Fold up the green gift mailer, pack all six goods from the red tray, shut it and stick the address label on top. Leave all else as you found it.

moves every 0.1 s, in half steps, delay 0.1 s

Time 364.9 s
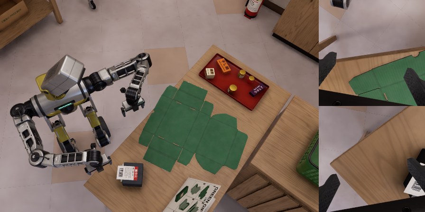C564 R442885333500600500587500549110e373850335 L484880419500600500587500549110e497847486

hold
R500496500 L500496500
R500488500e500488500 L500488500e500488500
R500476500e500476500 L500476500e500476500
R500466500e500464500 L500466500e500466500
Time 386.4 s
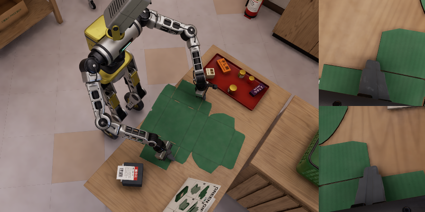C564 R544912356559575470454500411000e444852389 L598912460528595486454500411000e564832531

R430506546516512524500 L467504526501512502500
R432506547516512524500e470488488 L470504527501512502500
R433506549516510524500 L470504527500512500500
R434508551515510522500 L470504529502512499500
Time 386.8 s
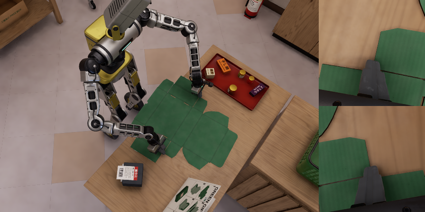C564 R529912366542587474446501416000e436851386 L592912465526595483447500415000e565831539

R433508549515512522500 L474504527503510501500
R446508538513508518500 L480504521501508502500
R464504523509506514500 L491502514501506502500
R478484498 L509482512
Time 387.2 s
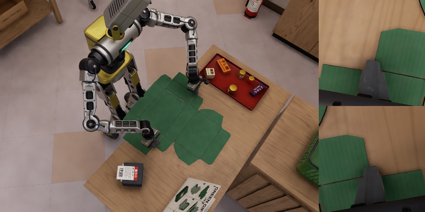C564 R517912375528594480440500420000e430849385 L586912470525595481440500420000e564830545

R483460477503500503514 L525462514
R476442481508496505507 L520460507499504509500
R464442501518492513506 L504476500499508520500
R451448512532486522500 L497484497497510525500
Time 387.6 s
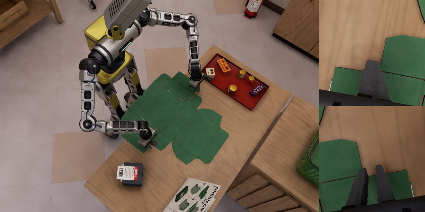C564 R511905373523596484440501420012e427845382 L589907472522596481438498421000e565827549

R443452520545482528503 L495484498495510526500
R438460528554480524500 L496484500492508524500
R436470535559480520503 L495486498490508523500
R431480539561482515500 L494486496490508523500
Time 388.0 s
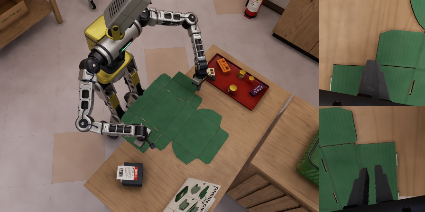C564 R500895378507599515448516416011e424839380 L588904472503597476435484426000e565826550

R430484540561484509504 L494486496487506522514
R428488542563490502500 L494486496484506521507
R433488543563494497504 L496484495482504520505
R437490541562500489500 L498482494481502518500
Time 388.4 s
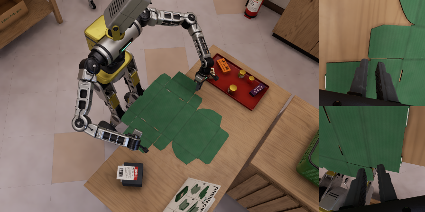C564 R485891386496582557456550425018e419839380 L587901471485593467435466432009e564828551

R441490542559506482503 L495482493480502516518
R442492539557514476500 L495482491478500515500
R445494536554522473504 L495484491478498515515
R450496536546528469500 L499484492477496513500
